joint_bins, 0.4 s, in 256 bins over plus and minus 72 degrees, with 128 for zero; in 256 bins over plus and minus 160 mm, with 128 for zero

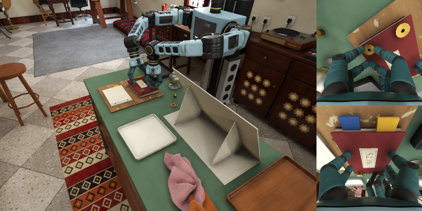R joints 91 25 -102 76 -69 62 42, 539 -25 56, -2 40 -91, -100 -4 0, 80, tips 18 -48 131, 19 49 131, -19 48 131, -19 -48 131. L joints 96 23 -105 88 -84 77 33, 491 64 51, 0 0 -100, 86 -51 0, 17, tips 19 17 130, 19 -17 131, -19 -6 126, -19 5 126. Torso joints 624. Base. Camera 890 887 621, -36 -70 -62, -89 46 0

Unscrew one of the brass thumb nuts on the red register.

128 128 128 128 128 128 128 182 128 128 128 128 127 128 128 128 128 128 128 128 131 125 124 120 133 126 213 5 128 128 128 128 128 128 128 128 128 128 128 128 128 128 128 128
